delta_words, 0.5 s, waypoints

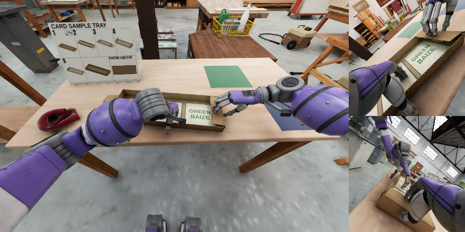R 203 382 323, -44 90 5, -89 -45 10, 36, tips 15 22 124, 22 73 125, 4 73 125, -13 73 122. L -12 414 292, -2 100 -4, -31 -4 -95, 80, tips 15 1 124, 21 -94 125, 4 -95 125, -13 -95 122. Base. Camera 1273, 0 78 62, 100 0 0

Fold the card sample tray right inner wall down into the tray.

R left 5 down 9 away 1 tipnear 1 tipright 8 close 1t501499500i499499500m500498500r500500500 L left 1 down 8 near 2 tipnear 2 open 1t500500500i500499500m500497501r500500500 B500500500
